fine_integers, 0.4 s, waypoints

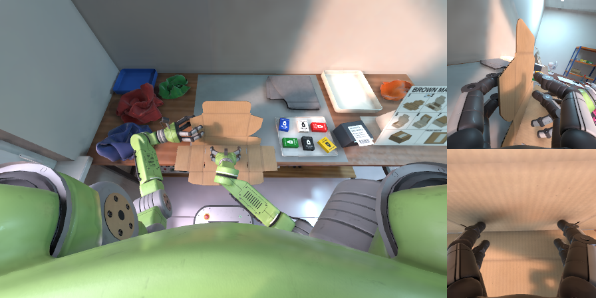R 424 -10 28, 71 0 -70, 0 100 0, 121, tips 18 -68 147, 18 68 147, -18 68 147, -18 -68 147. L 491 112 159, 32 -95 3, -93 -30 21, 40, tips 18 28 147, 18 -28 146, -18 -28 147, -18 28 147. Base. Head 0 64. Camera 92 1 738, 44 0 -90, 0 -100 0
42378,-964,2823,-31,23506,25,12088,1839,-6840,14670,1842,6848,14661,-1842,6769,14678,-1842,-6809,14652,49064,11167,15916,14768,-8460,13052,4001,1842,2780,14676,1842,-2821,14640,-1842,-2752,14667,-1842,2802,14669,0,0,0,11,11164

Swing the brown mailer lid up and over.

42287,-1104,2150,3,23573,-1,10617,2036,-6427,14711,1842,6457,14777,-1842,6743,14672,-1842,-6792,14593,52045,11144,15415,15814,-6797,11685,3975,1842,2809,14661,1842,-2792,14633,-1842,-2695,14609,-1842,2810,14663,19,-5,-1,6,11163
